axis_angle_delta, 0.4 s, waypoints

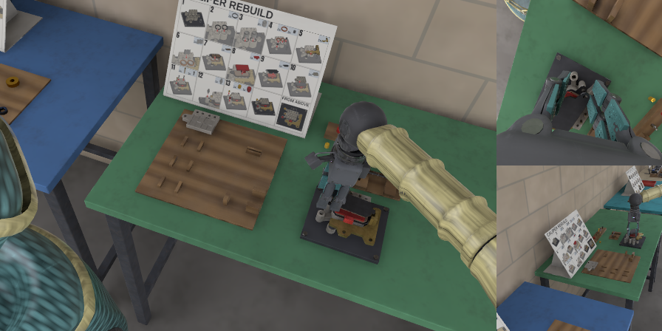R 651 -286 103, -1 6 -100, 95 33 1, 42. Base. Camera -6 -359 971, 57 24 -78, 46 -88 7

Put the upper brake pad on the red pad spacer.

position: -0.1 0.0 -0.5; rotation: -0.97 -0.24 -0.07 0.1; gripper: 3.2
base: 0.0 0.0 0.0
